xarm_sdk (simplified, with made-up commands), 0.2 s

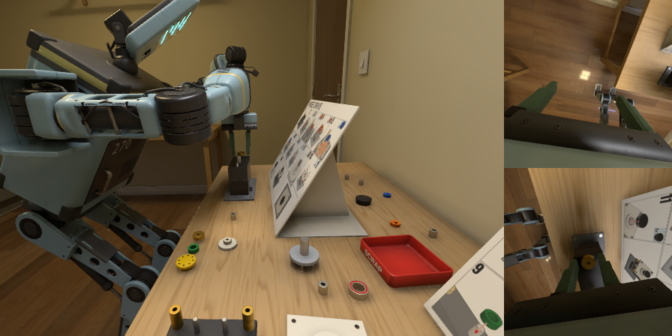R 484 -4 115, -1 0 -100, 99 10 -1, 37. L 448 363 248, 0 0 -100, 0 -100 0, 110. Base. Camera 570 -757 297, -6 95 -30, 100 5 -5
right.set_servo_cartesian([484.5, -4.3, 114.6, -179.4, 0.0, 95.8])
right.set_gripper_position(286)
left.set_servo_cartesian([447.5, 362.7, 247.6, 179.9, 0.0, 0.0])
left.set_gripper_position(850)
base.move(0.0, 0.0, 0.0)

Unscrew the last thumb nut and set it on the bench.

right.set_servo_cartesian([485.5, -4.5, 114.6, -179.4, 0.0, 80.3])
